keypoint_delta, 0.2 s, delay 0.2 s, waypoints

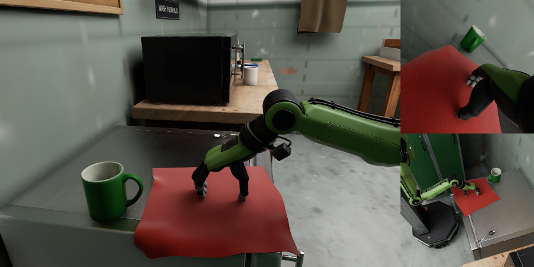R 42 339 489, 1 99 11, -98 -1 18, 69, tips 16 5 124, 21 89 125, 4 89 125, -13 90 122. Camera 354, -1 37 93, 100 2 0

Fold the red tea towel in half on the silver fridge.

R499503492494501503502499498t502502500i500501500m500499500r500500500
